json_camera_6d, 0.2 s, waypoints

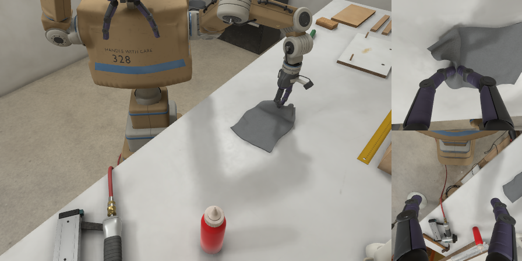R -188 -282 775, 0 69 72, 100 -5 5, 126, tips 0 -74 146, 0 74 147. L 318 -101 994, 1 69 72, -70 51 -49, 0, tips 0 8 147, 0 -9 147. Camera 1569, 0 -69 -72
{"right": {"position": [-0.188, -0.282, 0.775], "rotation": [-0.076, -0.721, 0.688, 0.997, -0.055, 0.053], "gripper": 0.126, "thumb": [0.000, -0.074, 0.146], "index": [0.000, 0.074, 0.147]}, "left": {"position": [0.318, -0.101, 0.994], "rotation": [0.712, 0.502, -0.491, -0.702, 0.515, -0.492], "gripper": 0.000, "thumb": [0.000, 0.008, 0.147], "index": [0.000, -0.009, 0.147]}}

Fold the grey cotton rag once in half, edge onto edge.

{"right": {"position": [-0.187, -0.282, 0.775], "rotation": [-0.076, -0.721, 0.689, 0.997, -0.056, 0.052], "gripper": 0.126, "thumb": [0.000, -0.074, 0.146], "index": [0.000, 0.074, 0.147]}, "left": {"position": [0.294, -0.102, 0.960], "rotation": [0.698, 0.516, -0.496, -0.716, 0.503, -0.484], "gripper": 0.000, "thumb": [0.000, -0.018, 0.131], "index": [0.000, 0.028, 0.124]}}
